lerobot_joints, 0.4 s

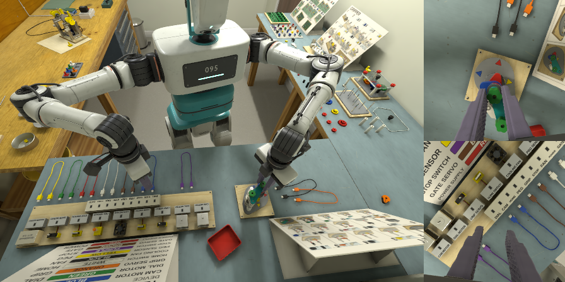R joints 106 69 -93 116 -80 98 120, 392 -321 195, 1 0 -100, -96 -29 0, 36. L joints 103 16 -105 77 105 -82 158, 521 64 140, 0 0 -100, 98 17 0, 23. Torso joints 368. Base. Camera 709 -223 782, -54 23 -81, 36 93 2
{"right_j1.pos": 106.1, "right_j2.pos": 69.2, "right_j3.pos": -93.0, "right_j4.pos": 115.6, "right_j5.pos": -79.9, "right_j6.pos": 98.3, "right_j7.pos": 120.0, "right_grip.pos": 28, "left_j1.pos": 103.0, "left_j2.pos": 15.9, "left_j3.pos": -104.9, "left_j4.pos": 76.9, "left_j5.pos": 104.6, "left_j6.pos": -82.0, "left_j7.pos": 158.3, "left_grip.pos": 18, "t1.pos": 367.8, "forward.pos": 0.0, "left.pos": 0.0, "turn_left.pos": 0.0}

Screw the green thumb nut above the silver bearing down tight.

{"right_j1.pos": 106.2, "right_j2.pos": 69.2, "right_j3.pos": -92.9, "right_j4.pos": 115.7, "right_j5.pos": -79.8, "right_j6.pos": 98.4, "right_j7.pos": 120.1, "right_grip.pos": 28, "left_j1.pos": 101.2, "left_j2.pos": 16.8, "left_j3.pos": -102.1, "left_j4.pos": 77.4, "left_j5.pos": 102.4, "left_j6.pos": -83.6, "left_j7.pos": 113.7, "left_grip.pos": 0, "t1.pos": 367.0, "forward.pos": -0.1, "left.pos": 0.0, "turn_left.pos": 0.0}
